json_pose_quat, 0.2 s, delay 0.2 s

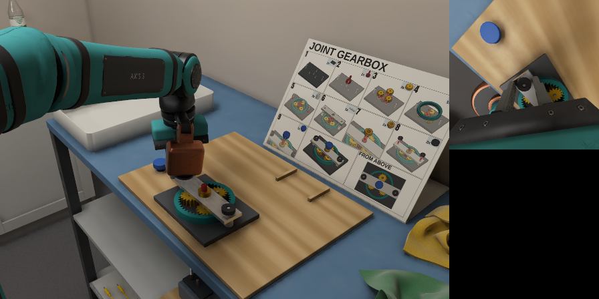R 550 125 68, 0 -1 -100, 76 -65 1, 36. Camera -35 -408 591, 70 50 -51, 58 -81 -1
{"arm": {"position": [0.550, 0.125, 0.068], "rotation": [0.005, 0.908, 0.420, -0.003], "gripper": 0.036}}

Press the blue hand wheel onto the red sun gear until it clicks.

{"arm": {"position": [0.549, 0.126, 0.073], "rotation": [0.004, 0.909, 0.417, -0.003], "gripper": 0.041}}
